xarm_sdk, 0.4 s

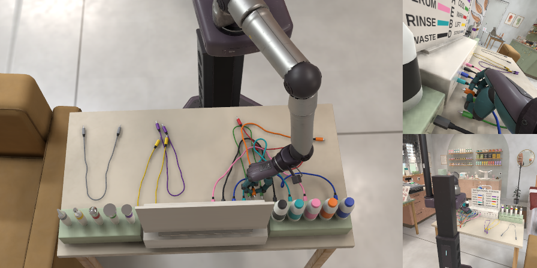R 513 -33 841, 32 -28 -91, -21 -95 22, 1, tips 16 35 106, 19 57 108, 6 45 63, -10 43 55, -22 42 51. Base. Camera 1097 -319 2581, -44 8 -90, 22 98 -1
arm.set_servo_cartesian([513.2, -32.8, 841.3, 166.3, -21.3, -7.1])
arm.set_gripper_position(10)
arm.move_thumb(16.4, 35.2, 105.7)
arm.move_index(19.1, 57.2, 108.3)
arm.move_middle(6.4, 45.3, 62.7)
arm.move_ring(-9.8, 43.5, 55.4)
arm.move_little(-22.4, 42.4, 50.9)
base.move(0.0, 0.0, 0.0)

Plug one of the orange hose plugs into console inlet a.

arm.set_servo_cartesian([523.6, -35.8, 827.7, 166.3, -21.3, -7.2])
arm.set_gripper_position(4)
arm.move_thumb(17.4, 45.2, 99.7)
arm.move_index(21.1, 45.2, 100.3)
arm.move_middle(6.4, 45.3, 61.7)
arm.move_ring(-10.8, 43.5, 54.5)
arm.move_little(-22.4, 42.4, 49.9)
